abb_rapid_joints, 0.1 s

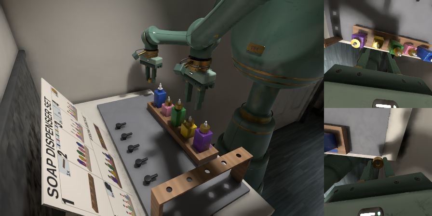R joints -5 17 15 94 56 -114 5, 304 -416 107, 0 0 -100, 34 -94 0, 29. L joints 85 -6 -130 87 -110 59 -100, 333 -34 185, 0 0 -100, 0 -100 0, 45. Torso joints 591. Base. Camera 687 368 493, -42 -73 -54, -88 48 4
T_ROB_R: MoveAbsJ [-4.8,17.2,15.1,94.3,55.6,-114.2,4.6], vmax, fine, tool0;
T_ROB_R: g_MoveTo 28.8;
T_ROB_L: MoveAbsJ [85.5,-5.6,-129.8,87.4,-110.2,59.5,-99.6], vmax, fine, tool0;
T_ROB_L: g_MoveTo 45.0;
Set_torso [591.2];
Set_base [0.0,0.0,0.0];

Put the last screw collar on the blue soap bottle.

T_ROB_R: MoveAbsJ [-4.9,17.6,14.7,94.0,55.7,-113.5,4.7], vmax, fine, tool0;
T_ROB_R: g_MoveTo 0.0;
T_ROB_L: MoveAbsJ [84.9,-5.8,-130.0,86.7,-110.3,59.2,-99.8], vmax, fine, tool0;
Set_torso [595.1];
Set_base [0.2,0.2,0.0];
